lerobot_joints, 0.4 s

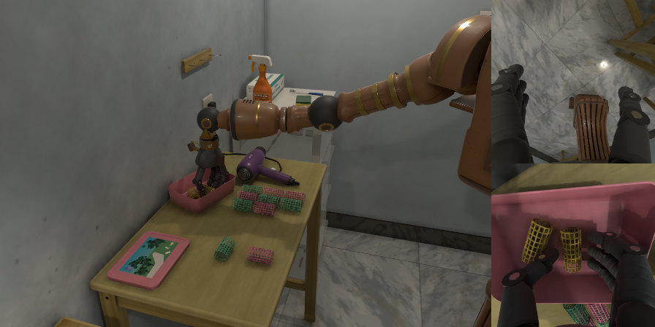R joints 38 48 37 -144 83 -63, 518 -732 30, 6 -4 -100, -90 -43 -4, 40, tips 0 -29 145, 23 28 147, 0 28 147, -23 28 146. L joints 48 0 54 0 -102 90, 699 237 66, 0 0 -100, 0 -100 0, 126, tips 0 76 145, 23 -74 147, 0 -74 147, -23 -74 147. Torso joints 727. Camera 907 365 688, -38 -81 -45, -90 44 -2
{"right_j1.pos": 38.3, "right_j2.pos": 48.4, "right_j3.pos": 36.7, "right_j4.pos": -143.7, "right_j5.pos": 83.2, "right_j6.pos": -62.6, "right_grip.pos": 31, "right_thumb_x.pos": 0.0, "right_thumb_y.pos": -29.3, "right_thumb_z.pos": 144.8, "right_index_x.pos": 23.0, "right_index_y.pos": 27.6, "right_index_z.pos": 146.6, "right_middle_x.pos": 0.0, "right_middle_y.pos": 28.0, "right_middle_z.pos": 146.7, "right_ring_x.pos": -23.0, "right_ring_y.pos": 27.7, "right_ring_z.pos": 146.2, "left_j1.pos": 48.2, "left_j2.pos": 0.0, "left_j3.pos": 54.3, "left_j4.pos": 0.0, "left_j5.pos": -102.5, "left_j6.pos": 90.0, "left_grip.pos": 100, "left_thumb_x.pos": 0.0, "left_thumb_y.pos": 75.8, "left_thumb_z.pos": 144.9, "left_index_x.pos": 23.0, "left_index_y.pos": -74.1, "left_index_z.pos": 146.5, "left_middle_x.pos": 0.0, "left_middle_y.pos": -74.1, "left_middle_z.pos": 146.5, "left_ring_x.pos": -23.0, "left_ring_y.pos": -74.1, "left_ring_z.pos": 146.5, "t1.pos": 727.3}

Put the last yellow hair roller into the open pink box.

{"right_j1.pos": 36.5, "right_j2.pos": 51.6, "right_j3.pos": 45.6, "right_j4.pos": -140.7, "right_j5.pos": 90.1, "right_j6.pos": -59.0, "right_grip.pos": 33, "right_thumb_x.pos": 0.0, "right_thumb_y.pos": -31.9, "right_thumb_z.pos": 144.8, "right_index_x.pos": 23.0, "right_index_y.pos": 30.2, "right_index_z.pos": 146.5, "right_middle_x.pos": 0.0, "right_middle_y.pos": 30.1, "right_middle_z.pos": 146.7, "right_ring_x.pos": -23.0, "right_ring_y.pos": 30.0, "right_ring_z.pos": 146.2, "left_j1.pos": 48.1, "left_j2.pos": 0.0, "left_j3.pos": 54.4, "left_j4.pos": 0.0, "left_j5.pos": -102.5, "left_j6.pos": 90.0, "left_grip.pos": 100, "left_thumb_x.pos": 0.0, "left_thumb_y.pos": 75.8, "left_thumb_z.pos": 144.9, "left_index_x.pos": 23.0, "left_index_y.pos": -74.1, "left_index_z.pos": 146.5, "left_middle_x.pos": 0.0, "left_middle_y.pos": -74.1, "left_middle_z.pos": 146.5, "left_ring_x.pos": -23.0, "left_ring_y.pos": -74.1, "left_ring_z.pos": 146.5, "t1.pos": 727.4}
